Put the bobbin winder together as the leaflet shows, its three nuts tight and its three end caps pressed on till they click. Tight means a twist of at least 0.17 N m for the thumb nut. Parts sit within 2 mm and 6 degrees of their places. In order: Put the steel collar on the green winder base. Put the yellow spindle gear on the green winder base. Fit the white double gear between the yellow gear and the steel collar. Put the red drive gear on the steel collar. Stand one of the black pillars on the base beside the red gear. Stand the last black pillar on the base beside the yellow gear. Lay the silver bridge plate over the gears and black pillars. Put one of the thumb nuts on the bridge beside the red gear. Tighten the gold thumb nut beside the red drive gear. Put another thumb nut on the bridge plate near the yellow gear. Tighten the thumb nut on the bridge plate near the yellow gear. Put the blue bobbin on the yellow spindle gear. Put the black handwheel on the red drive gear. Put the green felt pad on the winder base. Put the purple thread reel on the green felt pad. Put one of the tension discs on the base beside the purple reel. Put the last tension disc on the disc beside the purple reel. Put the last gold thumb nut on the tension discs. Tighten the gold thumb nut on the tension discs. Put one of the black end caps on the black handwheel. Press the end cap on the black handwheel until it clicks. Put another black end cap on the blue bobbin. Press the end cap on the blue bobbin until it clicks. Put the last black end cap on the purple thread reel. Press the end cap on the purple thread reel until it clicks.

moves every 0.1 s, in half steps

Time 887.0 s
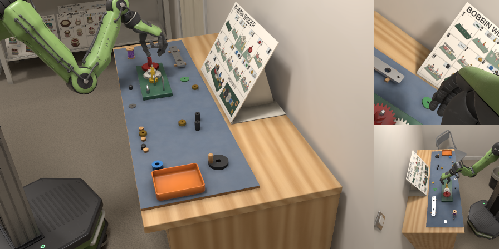C534 R461661617502600498599499514025t515527625i524567625m506567625r490541566e401661571

R522510448500530500500
R523510450501530502500
R522508448500530500500
R522508448500530500500
R521508446500532500500
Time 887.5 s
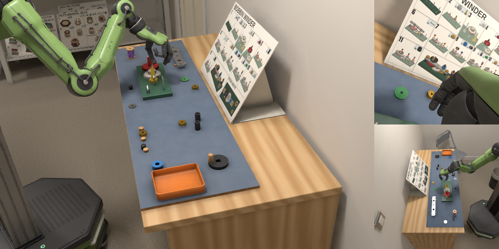C534 R467663603501600498599499487025t515527625i524567625m506567625r490541566e405659560

R522510448500532500500
R522510448500532500500
R520508449500534500500
R520506449500534500500
R522508448499532498500
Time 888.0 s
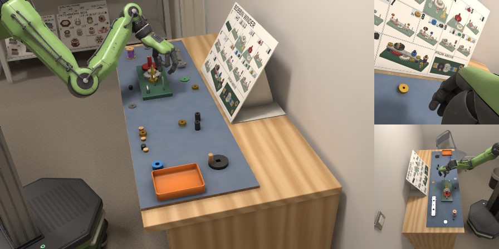C534 R473666590500600499591499457025t515527625i524567625m506567625r490541566e408655552

R522508448497530499500
R519508447497530499500
R520508449498530496500
R520510449498528496500
R522508448497526497500
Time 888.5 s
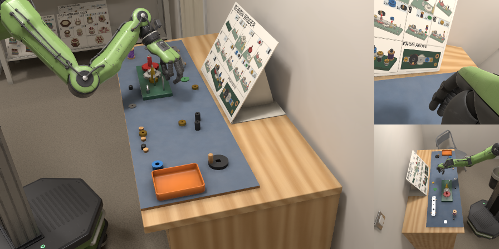C534 R478668577501600497576497435025t515527625i524567625m506567625r490541566e410650546

R520508449497526497500
R520506449497526497500
R520508449497526497500
R522508448497528497500
R520508449497528499500
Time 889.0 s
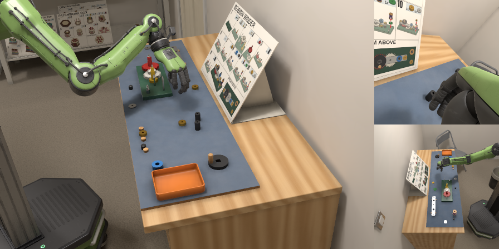C534 R484671563502600494557494418025t515527625i524567625m506567625r490541566e413646542

R520506449497530499500
R521508451499532498500
R521508451499532498500
R520508449500532500500
R520506453502534499500
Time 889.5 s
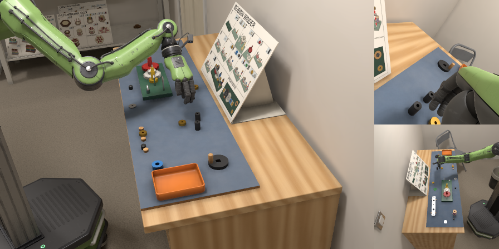C534 R490673550500600493531493405025t515527625i524567625m506567625r490541566e417642542

R519506460504536498500
R516504464504536498500
R513504465504536500500
R511506466504536500500
R509508467504536500500
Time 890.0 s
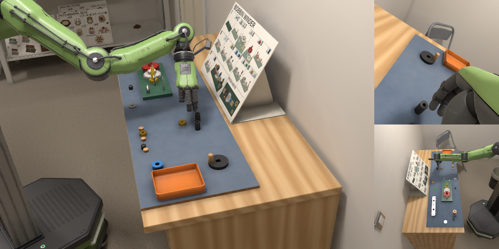C534 R494675541499600498498498400025t515527625i524567625m506567625r490541566e423637547

R514512458504530498500
R519514450504522498500
R515520460
R507522477499500498500
R503516492499496498500
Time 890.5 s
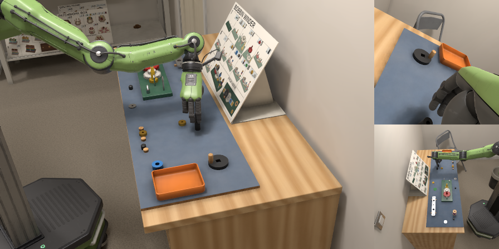C534 R497680532500600500486500401025t515527625i524567625m506567625r490541566e427632548

hold
hold
hold
R498508501500496500500t500496500i500504500m500504500
R499516503500494500500
R499522503500494500500
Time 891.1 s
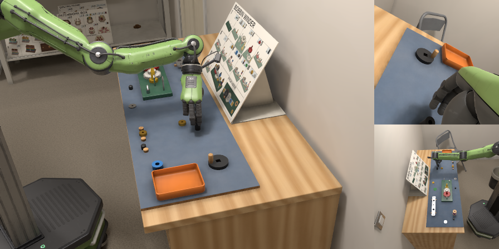C534 R498681532500600500489500401030t515524625i524570625m506570625r490541566e426633548

R500520500500496500500
R500516500500496500500
R500512500
hold
hold
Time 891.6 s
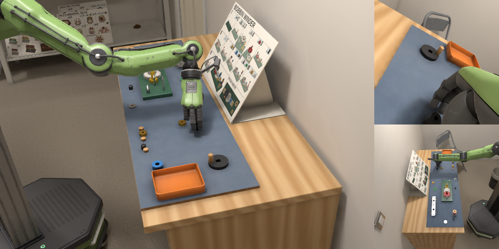C534 R498685532500600500492500400033t515523625i524571625m506571625r490541566e426634548

hold
Rt500507500i500496500m500495500
hold
Rt500507500i500496500m500495500
Rt500505500i500496500m500495500
Rt500505500i500496500m500495500
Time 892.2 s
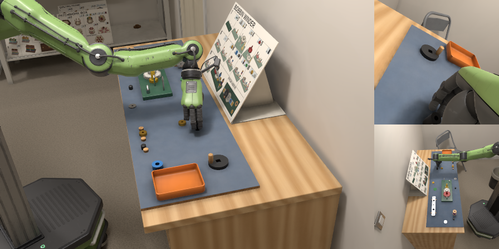C534 R498685532500600500492500400019t515531625i524566625m506564625r490541566e426634548

Rt500505500i499496500m500495500
Rt500505500i499495500m500495500
Rt500501499i500495500m500500499
Rt500504499i500499500m500498499
Rt500510497i499498499m500496498r500500499
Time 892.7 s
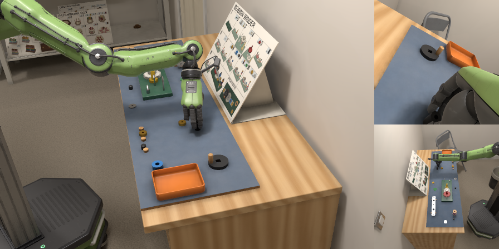C534 R498685532500600500492500400012t515533625i524561626m506561625r490541566e426634548

Rt501513496i499497498m500494498r500500497
Ri499496498
R500494500i499495498r500500497
R500484500500502500500t500510497r500500497
R499468503500506500500i499494499
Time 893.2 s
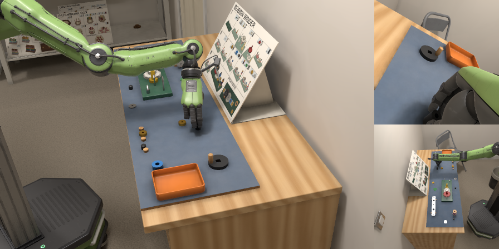C534 R498684532500600500491500400010t516536624i523562625m507560625r490541562e426634548

R496454506500508500500r500500497
R495456513498502501500
R495468522498488501500r500501497
R494480529496476502500
R490484531495472503500
